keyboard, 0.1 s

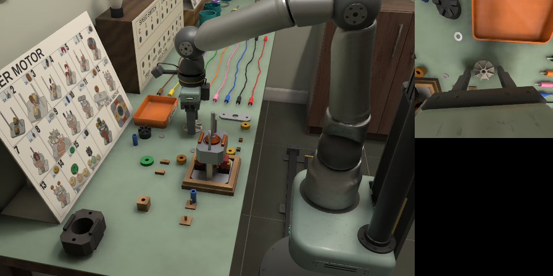R -40 578 880, 0 100 0, 6 0 100, 63. Camera 597, 0 58 81, 100 0 0

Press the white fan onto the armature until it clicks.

> f1
